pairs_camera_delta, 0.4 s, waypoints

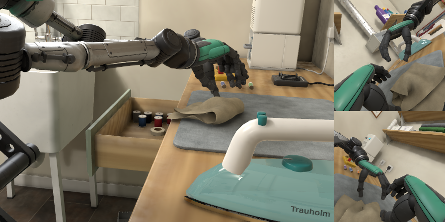R 119 -82 875, 42 61 67, 57 -75 33, 42, tips 15 18 124, 21 75 125, 4 75 126, -12 76 121, -27 77 109. L 151 -57 961, 25 93 -26, -36 34 87, 72, tips 15 -3 124, 21 -91 125, 4 -90 126, -13 -91 122, -27 -91 108. Camera 471, 3 -95 -31

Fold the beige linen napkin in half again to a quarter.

R: position x=+0 y=+0 z=+0 grip=+1 thumb thumb_x=+0 thumb_y=-1 thumb_z=+0 ring ring_x=+0 ring_y=+0 ring_z=+0 little little_x=+0 little_y=+0 little_z=+0 | L: position x=+6 y=+7 z=-16 rotation rx=+3.4 ry=-0.4 rz=+1.8 grip=+1 thumb thumb_x=+0 thumb_y=+0 thumb_z=+0 index index_x=+0 index_y=+0 index_z=+0 middle middle_x=+0 middle_y=+0 middle_z=+0 ring ring_x=+0 ring_y=+0 ring_z=+0 little little_x=+0 little_y=+0 little_z=+0
